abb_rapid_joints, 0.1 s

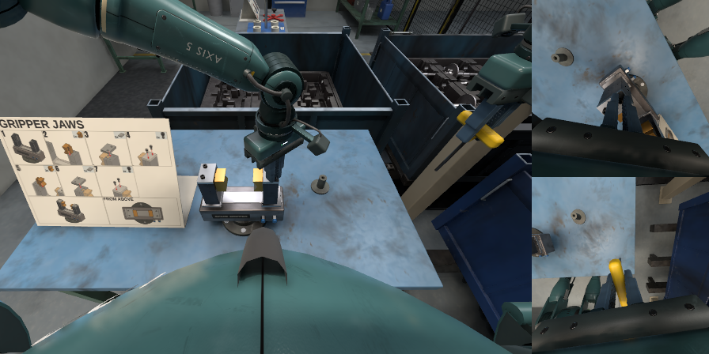R joints 101 73 -80 109 -80 108 -151, 392 -358 331, 0 0 -100, 17 -99 0, 16. L joints 119 3 -123 96 -60 59 115, 410 -21 206, 0 0 -100, -63 78 0, 9. Torso joints 404. Base. Head -1 51. Camera 106 -1 567, 63 -1 -77, -1 -100 0
T_ROB_R: MoveAbsJ [101.1,72.8,-80.4,109.5,-79.9,108.0,-151.4], vmax, fine, tool0;
T_ROB_R: g_MoveTo 16.1;
T_ROB_L: MoveAbsJ [118.5,3.2,-123.4,96.0,-60.5,59.4,114.8], vmax, fine, tool0;
T_ROB_L: g_MoveTo 8.6;
Set_torso [404.1];
Set_base [0.0,0.0,0.0];
Set_head [-0.6,50.7];

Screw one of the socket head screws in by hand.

T_ROB_R: g_MoveTo 0.0;
T_ROB_L: MoveAbsJ [115.1,5.3,-119.4,96.0,-65.2,63.1,87.0], vmax, fine, tool0;
T_ROB_L: g_MoveTo 0.0;
Set_head [-0.6,50.6];
